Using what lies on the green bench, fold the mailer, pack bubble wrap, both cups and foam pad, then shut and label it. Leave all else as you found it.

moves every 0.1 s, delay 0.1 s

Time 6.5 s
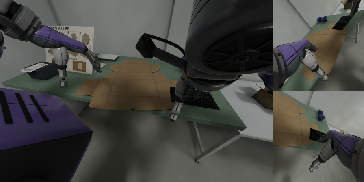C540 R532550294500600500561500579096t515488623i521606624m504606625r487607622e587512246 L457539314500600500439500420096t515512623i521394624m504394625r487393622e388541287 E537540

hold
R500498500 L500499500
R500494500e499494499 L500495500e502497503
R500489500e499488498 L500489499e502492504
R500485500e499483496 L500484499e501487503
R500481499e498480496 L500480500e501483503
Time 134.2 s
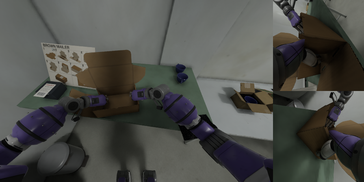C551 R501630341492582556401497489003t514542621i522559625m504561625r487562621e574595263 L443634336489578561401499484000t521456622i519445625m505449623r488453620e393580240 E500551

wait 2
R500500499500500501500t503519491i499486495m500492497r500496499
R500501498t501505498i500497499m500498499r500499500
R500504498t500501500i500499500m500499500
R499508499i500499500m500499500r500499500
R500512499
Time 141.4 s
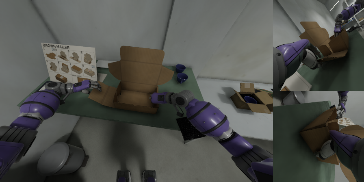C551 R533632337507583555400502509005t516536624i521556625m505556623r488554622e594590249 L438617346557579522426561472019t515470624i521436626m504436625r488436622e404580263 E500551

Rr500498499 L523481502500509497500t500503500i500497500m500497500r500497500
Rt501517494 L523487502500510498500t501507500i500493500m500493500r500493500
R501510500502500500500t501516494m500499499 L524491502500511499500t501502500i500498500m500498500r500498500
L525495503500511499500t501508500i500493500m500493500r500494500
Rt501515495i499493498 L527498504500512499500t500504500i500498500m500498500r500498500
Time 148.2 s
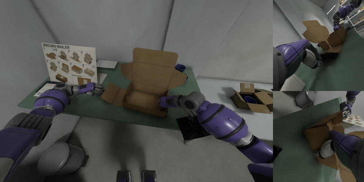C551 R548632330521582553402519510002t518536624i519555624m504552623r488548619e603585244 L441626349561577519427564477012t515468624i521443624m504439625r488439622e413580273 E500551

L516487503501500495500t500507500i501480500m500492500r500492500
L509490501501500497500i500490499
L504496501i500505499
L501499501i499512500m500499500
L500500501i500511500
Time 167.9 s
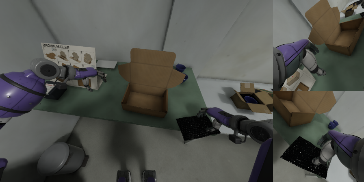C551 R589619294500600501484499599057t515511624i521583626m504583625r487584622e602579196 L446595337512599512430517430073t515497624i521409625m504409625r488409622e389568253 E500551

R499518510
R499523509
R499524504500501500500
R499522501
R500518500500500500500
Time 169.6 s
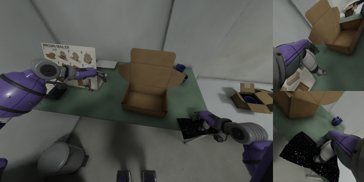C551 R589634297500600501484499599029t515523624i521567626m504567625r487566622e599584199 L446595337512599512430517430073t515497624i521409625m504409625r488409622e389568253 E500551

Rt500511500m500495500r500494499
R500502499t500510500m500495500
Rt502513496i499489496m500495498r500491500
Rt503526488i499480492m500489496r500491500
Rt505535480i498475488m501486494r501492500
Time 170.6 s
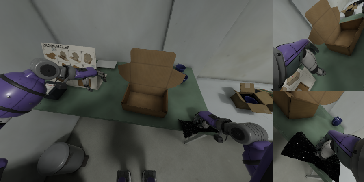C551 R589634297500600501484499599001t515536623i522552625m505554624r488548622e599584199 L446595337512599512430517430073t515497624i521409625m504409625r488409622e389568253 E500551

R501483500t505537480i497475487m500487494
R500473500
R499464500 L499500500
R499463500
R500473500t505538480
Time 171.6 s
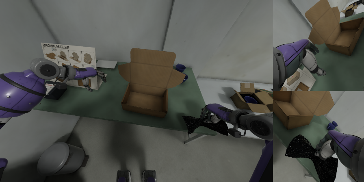C551 R589616297500600501484499599001t515536624i521551626m506553625r488547622e604579201 L446595337512599512430517430073t515497624i521409625m504409625r488409622e389567253 E500551

hold
hold
hold
hold
R494485511500502500500
R487469523499503500500
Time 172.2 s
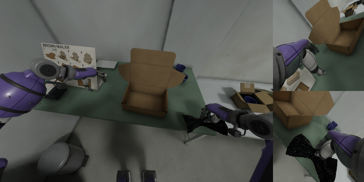C551 R589615298500600500485499599001t515536624i521551626m506553625r488547622e604579201 L446595337512599512430517430073t515497624i521409625m504409625r488409622e389567253 E500551

R481463528499504500500
R477465528499504500500e514496549
R471472527500504500500i497475487
R465479526500504500500
R459487523499504500500
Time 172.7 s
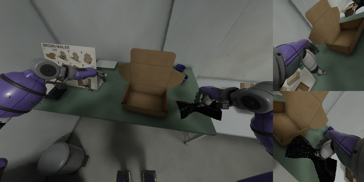C551 R574598313500600499493501600001t515536624i521551626m506553625r488547622e611577229 L446595337511599512430516430073t515497624i521409625m504409625r488409622e389568253 E500551

R455493520499504500500
R455497519500503500500 L500500500
R455499518500503501500i497475487
R455501518500504501500
R454502519500504500500
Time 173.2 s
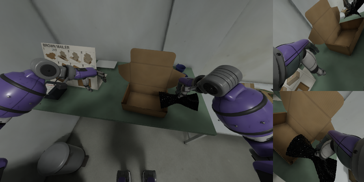C551 R551596323500600498500502600001t515536624i521551626m506553625r488547622e598584254 L446595337511599512430516430073t515497624i521409625m504409625r488409622e389568253 E500551

R454502519500504500500m498487494
R454502520499504500500
R454501520499504500500
R455501519500503500500t506539479i497474486
R457503518m503489494
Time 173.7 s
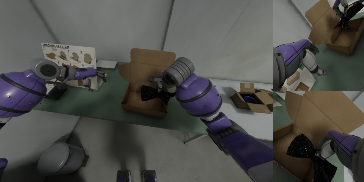C551 R527597334500600497507503600000t514536624i521551626m501550625r488547622e576588272 L446595337511599512430516430073t515497624i521409625m504409625r488409622e389568253 E500551

R463508516
R475520510
R487533504
R496540501
R500541500
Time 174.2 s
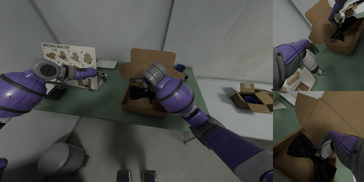C551 R515607339500600497507503600000t514536624i521551626m502550625r488547622e567590274 L446595337512599512430517430073t515497624i521409625m504409625r488409622e389568253 E500551

R500543500
R500543500
R499537499
R499531499
R499522500e501503495
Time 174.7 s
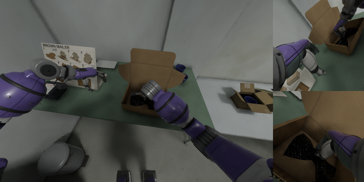C551 R515629339500600497507503600000t514536624i521551626m502550625r488547622e567596265 L446595337512599512430517430073t515497624i521409625m504409625r488409622e389568253 E500551

R500517499t506538481i497474487
R501508500t504527489i498484493m503496497r499505500
Rt502503498i500505499m502512501r498515501
Rt500486501i500519500m501519501r499520500
Rt500483501i498517499m501515500r500515500
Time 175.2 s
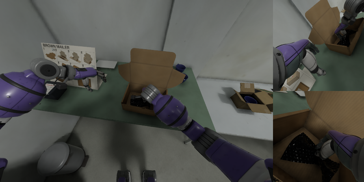C551 R515633339500600498507502600009t515535623i522557625m503561625r486561622e568596264 L446595337512599512430517430073t515497624i521409625m504409625r488409622e389568253 E500551

Rt500483501i498520499m501516500r502510499
Rt500490500i498516499m501512500r501507500
Rt500494499i498512499m501510500
Rt500496499i499508499m501507500r500504500
Rt500492499i499510499m501510500r500508500
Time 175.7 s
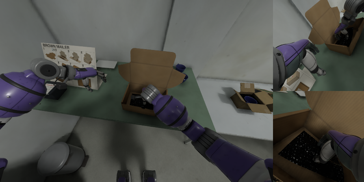C551 R515634339500600498507502600045t515517624i520578624m504577624r488572622e568596264 L446595337512599512430517430073t515497624i521409625m504409625r488409622e389568253 E500551

R500501500t500496500i500508500m500509500
Rt500499501i500505501
Rt500507501i501496502m499500501r500498500
Rt501517499i501488501m499494501
Rt502527495i501482500m500491500
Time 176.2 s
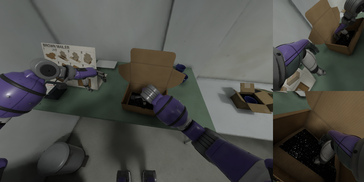C551 R515633339500600498507502600048t515519624i520583625m504582625r488577622e568596264 L446595337512599512430517430073t515497624i521409625m504409625r488409622e389568253 E500551

Rt502527492i500481498m500490499
Rt501516495i500488498m500493499r500497500
R500500499t500499500i500498499m500499500r500499500
R501497500t499480505i501509501m500505501r500503500
R501493500t498471506i501515502m500509502r500507500
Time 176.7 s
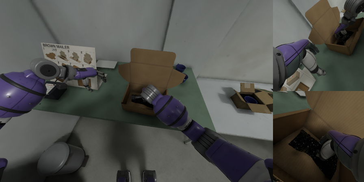C551 R515633338500600497507503600020t516536620i521570624m504575624r488576622e568596264 L446595337512599512430517430073t515497624i521409625m504409625r488409622e389568253 E500551

R500487500t499476504
R499470499
R500454497
R504446494t500498500
R510448491e507488515
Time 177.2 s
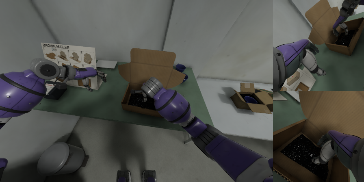C551 R515616337500600498507502600054t515513624i521581625m504582626r488582622e568594268 L446595337512599512430517430073t515497624i521409625m504409625r488409622e389567253 E500551

R523456486
R537467482
R545479479499497500500
R550487477500495500500
R551492476500493500500
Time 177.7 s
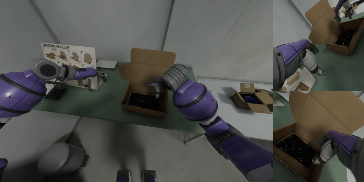C551 R531600329499600498504502600054t515512624i521581625m504582626r488582622e579590267 L446595337512599512430517430073t515497624i521409625m504409625r488409622e389567253 E500551

R550494476500493500500t500497500i500503500m500503500r500503500
R552494475500493500500
R552493475500493500500t500498500
R550494475500493499500t500496500i500504500m500504500r500504500
R549496475500493499500t500498500i500502500m500502500r500502500
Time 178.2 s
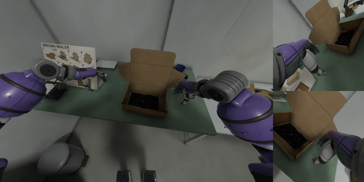C551 R558597316499600499492501600060t515510624i521584625m504584625r488585622e605582245 L446595337512599512430517430073t515497624i521409625m504409625r488409622e389567253 E500551

R548498475500493500500t500494500i500505500m500505500r500505500
R548499475500493500500t500497500i500502500m500502500r500502500e509484443
R550500474500493500500t500494500i500506500m500506500r500506500e496498447
R551500474500494500500t500498500i500503500m500503500r500503500e489504455
R548501475500494499500t500494500i500506500m500506500r500506500
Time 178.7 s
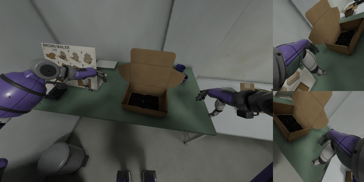C551 R584596302499600500478500598073t515503625i521591625m504591626r487591622e614571215 L446595337512599512430517430073t515497624i521409625m504409625r488409622e389567253 E500551

R543500477500495499500
R528501484499497499500
R514500492499498500500
R505500498
hold
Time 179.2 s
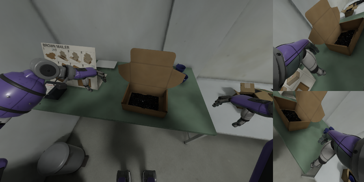C551 R600595294499600500471500596082t515498624i521595625m504595626r487596622e610572202 L446595337512599512430517430073t515497624i521409625m504409625r488409622e389567253 E500551

hold
hold
Re496507503
Re489519509
Re484527513
Re481529517
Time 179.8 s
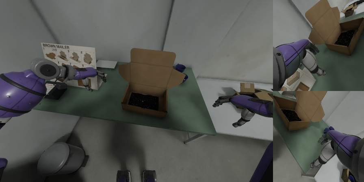C551 R600596294500600500471500596082t515498624i521595625m504595626r487596622e606579205 L446595337512599512430517430073t515497624i521409625m504409625r488409622e389568253 E500551

Re480528519
Re479526521
Re485518516
hold
hold
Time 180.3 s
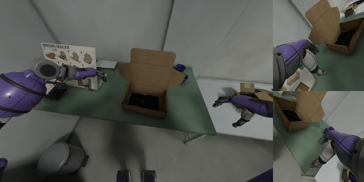C551 R600596294499600500471500596082t515498624i521595625m504595626r487596622e598589213 L446595337512599512430517430073t515497624i521409625m504409625r488409622e389568253 E500551

hold
hold
hold
B500499502
B499496506
B498492511
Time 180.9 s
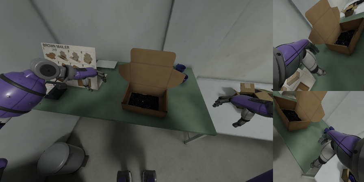C551 R600595294500600500471500596082t515498624i521595625m504595626r487596622e599589213 L446595337512599512430517430073t515497624i521409625m504409625r488409622e389567252 E500551

B497487516
B497483521
B496480527
B496477531
B495473535
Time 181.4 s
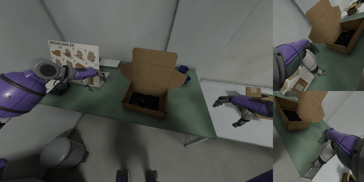C551 R600596294500600500471500596082t515498624i521595625m504595626r487596622e598589213 L446595337512599512430517430073t515497624i521409625m504409625r488409622e389567253 E500551

B495469540
R501501500500500500500 B494467543
B494465546
B494464547
R500500500 B494463549
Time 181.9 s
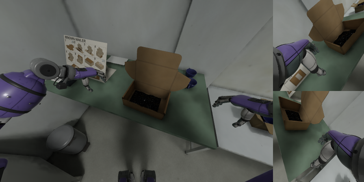C551 R600596294500600500471500596082t515498624i521595625m504595626r487596622e598589213 L446595337512599512430517430073t515497624i521409625m504409625r488409622e388568253 E500551

B493462551
B493460553
B493460552
B493460552
B494461551
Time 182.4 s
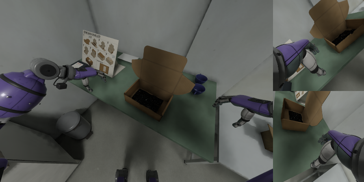C551 R600596294500600500471500596082t515498624i521595625m504595626r487596622e598589213 L446595337512599512430517430073t515497624i521409625m504409625r488409622e389568253 E500551

B494462550
B494464548
B494466544
B494467543
B495471539
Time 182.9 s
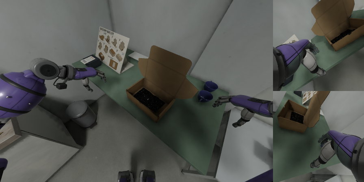C551 R600596294500600500471500596082t515498624i521595625m504595626r487596622e600589214 L446595337512599512430517430073t515497624i521409625m504409625r488409622e390568251 E500551

B495474535
B496477530
B496481526
B497484522
B497488516
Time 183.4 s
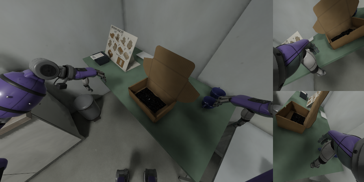C551 R600596294500600500471500596082t515498624i521595625m504595626r487596622e598589213 L446595337512599512430517430073t515497624i521409625m504409625r488409622e389568252 E500551

B498491511
B499496505
hold
hold
hold
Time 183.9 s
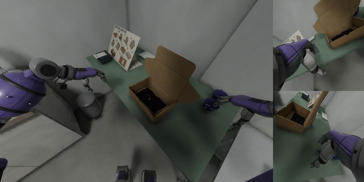C551 R600596294500600500471500596082t515498624i521595625m504595626r487596622e598589213 L446595337512599512430517430073t515497624i521409625m504409625r488409622e389567253 E500551

hold
R502501502t500499500i500501500m500501500r500501500
R509505514500502500500t500496500i500504500m500504500r500504500
R517510527500504500500t500497500i500503500m500503500r500503500
R522513535500505500500t500494500i500506500m500507500r500506500
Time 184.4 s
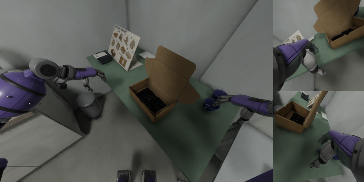C551 R601597296500600500472500596086t515496624i521597625m504597626r487597622e599589214 L446595337512599512430517430073t515497624i521409625m504409625r488409622e389567253 E500551

R522513535500505500500t500497500i499503500m500503500r500503500
R520512534501505500500t500494499i500505499m500506500r500507500
R519513534501505499500i500503499
R518515532501504499500
R515516528501503500500
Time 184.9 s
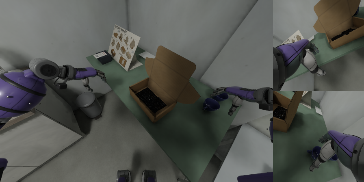C551 R613604316500600499481501598096t515488623i521605624m504605626r487607622e604586229 L446595337512599512430517430073t515497624i521409625m504409625r488409622e389567253 E500551

R510512518501502500500
R505506509
R502502504
hold
R500500500
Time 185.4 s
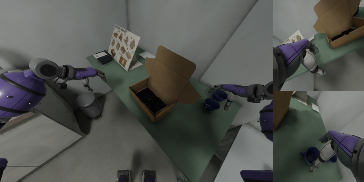C551 R617608323499600500484500599096t515488623i521606624m504606626r487607622e604585233 L446595337512599512430517430073t515497624i521409625m504409625r488409622e389567253 E500551

hold
R500502500
R502511500
R504521501e493507499
R504526501e491509499
R502527501
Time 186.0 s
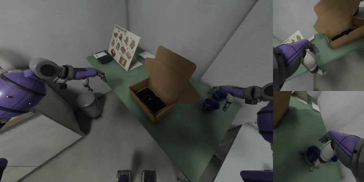C551 R618614323499600500483500599096t515488623i521606624m504606626r487607622e602588233 L446595337512599512430517430073t515497624i521409625m504409625r488409622e389568253 E500551

R501522500
R500517500
R500513500
R500509500
R500505500
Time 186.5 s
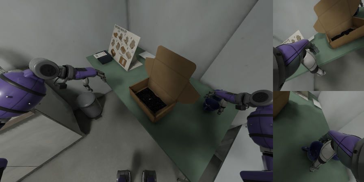C551 R618624323499600500483500599096t515488623i521606624m504606626r487607622e599589232 L446594337512599512430517430073t515497624i521409625m504409625r488409622e389567253 E500551

hold
hold
Rt500508502i500497501m500498500r500497500
R500500500t500513501i500492501m500492499r500491500
Rt500516501i500489501m500489500r500488500
Ri500488500m500488500r500489500
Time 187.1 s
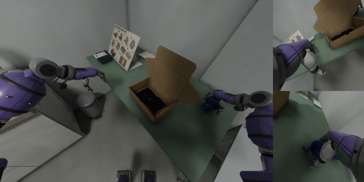C551 R618625323500600500483500599092t515495624i521602625m504603625r487603622e599590232 L446595337512599512430517430073t515497624i521409625m504409625r488409622e389567253 E500551

Ri500495500m500495500r500490500
Ri499500500m500501500r500496500
R501500500t500513500i500497501m500499500r500498500
Rt501522499i500490501m500495500
Rt501528498i500484501m500491500
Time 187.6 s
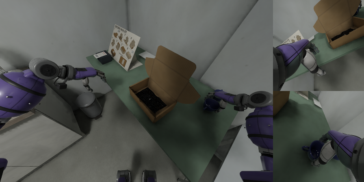C551 R618625323500600500483500599074t515506624i521594626m504595625r487590622e599590232 L446595337512599512430517430073t515497624i521409625m504409625r488409622e389567253 E500551

R500500500t501526498r500496500
Rt501526497i499483500m500490499
hold
Rr500496500
R500497500t501526497i499485500m501491500
R500491500t501524498i499487501m501492500
R500481500t501521498i499488501m501493500
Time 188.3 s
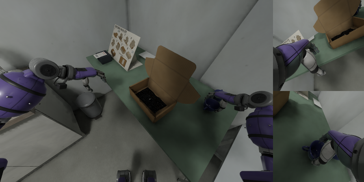C551 R618624323499600500484500599071t515507624i521592625m504594625r487589622e600589232 L446595337512599512430517430073t515497624i521409625m504409625r488409622e389567253 E500551

R500472500t500519499i499489501r501497500
R501463500
R500461500
R500472500t500521499
R500486501t500523498i499487500
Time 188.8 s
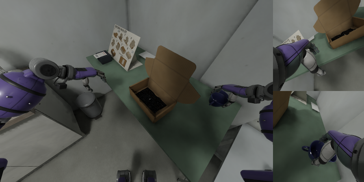C551 R618607323500600500483500599072t515506624i521592626m504594625r488589622e604585234 L446594337512599512430517430073t515497624i521409625m504409625r488409622e389567253 E500551

R500495501t500525498m500492500
R500498500t501526497i499486500
hold
Rt501524498i499487501
R498500498t500521499i499488501m501493500r500497500
R486501485500495500500t500519499i499489501
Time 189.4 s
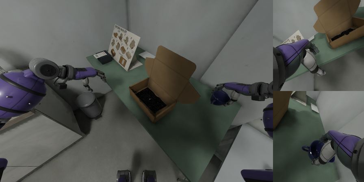C551 R618606323499600500483500599071t515506624i521592625m504594625r488589622e605584234 L446595337512599512430517430073t515497624i521409625m504409625r488409622e389567253 E500551

R473502471500489500500e491510475
R467502463500486500500t500522498i499488500e489511470
R467501463500485500500t501524498i499487501m501492500
R467502463499485500500
R467503462499486500500
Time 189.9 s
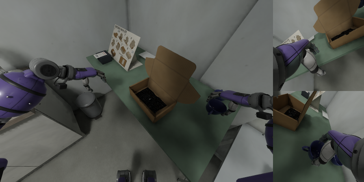C551 R603607305500600500461500592071t515506624i521592626m504594626r487589622e600589219 L446595337512599512430517430073t515497624i521409625m504409625r488409622e389567253 E500551

R464503464499486501500
R461502468500485501500t501525497i499486500
R458501473500485501500t501526497
R457500479499486500500r500496500e489504487
R454498487499488500500t500524498e492505497
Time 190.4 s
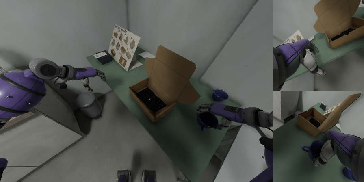C551 R582608290500600500439500579071t515507624i521592625m504594626r487589622e594591206 L446595337512599512430517430073t515497624i521409625m504409625r488409622e389567253 E500551

R451494496499490501500t500521498i499488500r501497500e496505507
R456487509t500519499i499489501m500493500e503505524
R463480521500498501500t500518499i499490501m500494500e507504539
R469478529t500517499i499491500r500498500e509503551
R472477533501501500500t500518499i499491500e506500556
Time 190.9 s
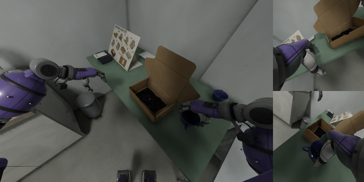C551 R560601296500600500432500573072t515506624i521592625m504594626r488589622e595593221 L446595337512599512430517430073t515497624i521409625m504409625r488409622e389568253 E500551

R473484532500507500500t500520499i499489501r500497500e497503549
R473490530500514501500t500519499i499490501e487506541
R473495529501517501500e480508536
R473496530501517500500t500520499i499489501
R473497531501517500500t500522498i499488500m501493499
